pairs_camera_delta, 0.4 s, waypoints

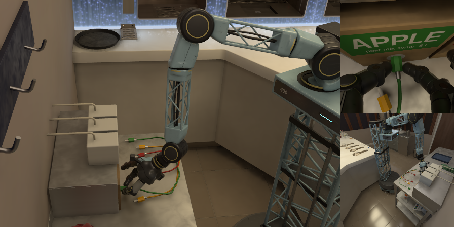R -174 294 1664, -69 57 44, 4 -58 82, 17, tips 0 -21 175, 30 93 177, 0 19 178, -30 92 177. Base. Camera 2105, 4 -83 -56

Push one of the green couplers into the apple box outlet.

position x=+1 y=+0 z=+0 rotation rx=+0.0 ry=-0.1 rz=+0.2 grip=+18 thumb thumb_x=+0 thumb_y=-11 thumb_z=-1 index index_x=+0 index_y=+17 index_z=-8 middle middle_x=+0 middle_y=+10 middle_z=+0 ring ring_x=+0 ring_y=+16 ring_z=-8 | base forward=+0 left=+0 turn_left=+0.0
